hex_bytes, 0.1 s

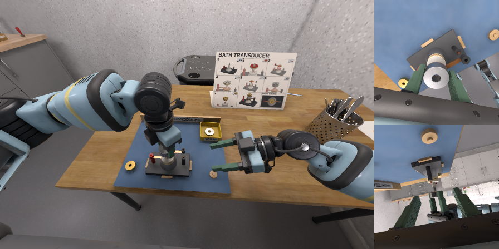R 87 352 197, -90 42 6, -6 0 -100, 66. L -69 353 226, 0 100 0, 66 0 -75, 45. Base. Camera 478, 0 72 69, 100 0 0

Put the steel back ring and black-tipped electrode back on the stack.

8008008008008008006627FE7FE81C800800800AF5800800800
